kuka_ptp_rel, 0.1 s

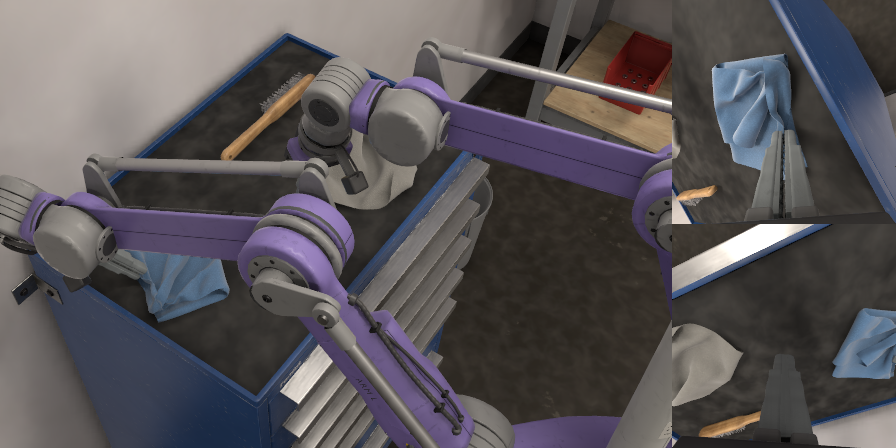R joints -51 25 94 -7 74 35, 399 299 1082, 20 15 -97, -31 95 9, 0. L joints 55 37 109 29 106 -35, 378 558 987, 16 -49 -86, -25 82 -52, 2. Torso joints 332. Camera -391 416 1974, 63 -13 -77, -18 -98 2

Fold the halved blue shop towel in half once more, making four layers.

L: PTP_REL {A1 0.10, A2 -0.02, A3 -0.02, A4 -0.03, A5 0.04, A6 -0.09}
L: GRIP(0.0)
